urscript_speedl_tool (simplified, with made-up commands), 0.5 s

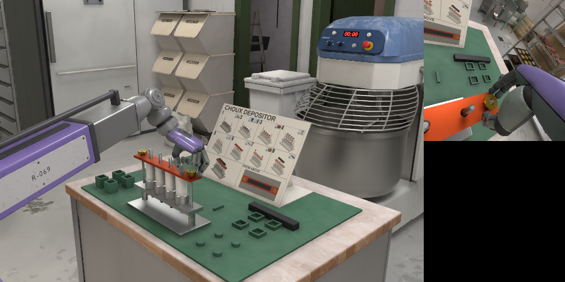R -60 454 1173, -1 100 1, 99 2 -11, 35, tips 15 23 121, 24 73 123, 6 73 122, -8 31 77, -18 31 68. Base. Camera 1550, 0 30 95, 100 0 0

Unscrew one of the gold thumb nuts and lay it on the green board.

speedl(in_tool([0.000, 0.002, 0.002, -0.01, 0.01, 1.35]), a=5)
rq_move(188)
set_thumb([0.000, 0.012, 0.000])
set_index([0.000, -0.010, 0.000])
set_middle([0.000, -0.011, 0.000])
set_ring([0.000, 0.000, 0.000])
set_little([0.000, 0.001, 0.003])
set_base([0.000, 0.000, 0.000])
